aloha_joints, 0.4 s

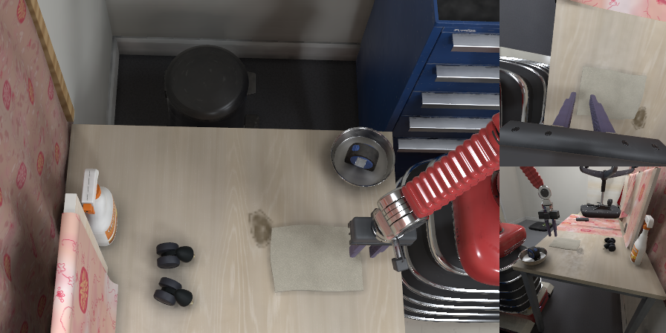R joints -23 13 134 -5 27 -65, 397 146 60, 10 0 -99, 99 4 10, 34. Camera 723 661 1800, -4 -38 -93, -100 0 5
[-0.396, 0.224, 2.347, -0.085, 0.477, -1.138, 0.26]

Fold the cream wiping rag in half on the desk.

[-0.397, 0.308, 2.354, -0.103, 0.386, -1.116, 0.26]
